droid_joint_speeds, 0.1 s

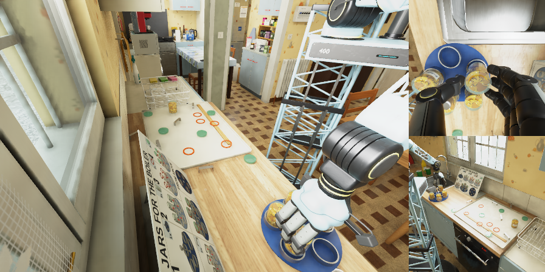R joints -27 74 -42 90 67 43 1, 774 -18 112, 2 -2 -100, 68 -73 3, 53, tips 0 -37 176, 30 30 177, 0 39 179, -30 29 177. Torso joints 873. Camera 1113 -154 589, -75 -34 -57, -43 90 2

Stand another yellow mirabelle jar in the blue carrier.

[0.01, 0.03, 0.02, -0.02, 0.01, -0.02, 0.00, 0.75, 0.000, 0.000, 0.000, 0.000, 0.000, 0.000, 0.000, 0.000, 0.000, 0.000, 0.000, 0.000, -0.001]
